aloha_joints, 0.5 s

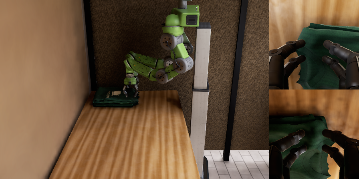R joints -7 -29 65 70 130 133 -52, 428 -155 889, 0 0 -100, -99 -16 0, 33, tips 18 -25 147, 18 24 146, -18 24 146, -18 -24 147. L joints -27 -31 72 62 47 -130 -97, 398 36 892, 0 0 -100, 99 16 0, 35, tips 18 26 147, 18 -25 147, -18 -26 147, -18 26 147. Torso joints 770. Base. Camera -52 1963 1731, 20 -91 -37, -98 -20 -3
[-0.471, -0.544, 1.263, 1.080, 0.817, -2.265, -1.687, 0.28, 0.018, 0.026, 0.147, 0.018, -0.025, 0.147, -0.018, -0.026, 0.147, -0.018, 0.026, 0.147, -0.127, -0.511, 1.134, 1.219, 2.276, 2.329, -0.900, 0.26, 0.018, -0.025, 0.147, 0.018, 0.024, 0.146, -0.018, 0.024, 0.146, -0.018, -0.024, 0.147, 0.770, 0.000, 0.000, 0.000]

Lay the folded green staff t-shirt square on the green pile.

[-0.467, -0.546, 1.285, 1.078, 0.831, -2.285, -1.678, 0.47, 0.018, 0.040, 0.147, 0.018, -0.040, 0.146, -0.018, -0.040, 0.147, -0.018, 0.040, 0.147, -0.127, -0.506, 1.162, 1.203, 2.254, 2.361, -0.923, 0.47, 0.018, -0.040, 0.147, 0.018, 0.039, 0.146, -0.018, 0.040, 0.147, -0.018, -0.040, 0.147, 0.770, 0.000, 0.000, 0.000]
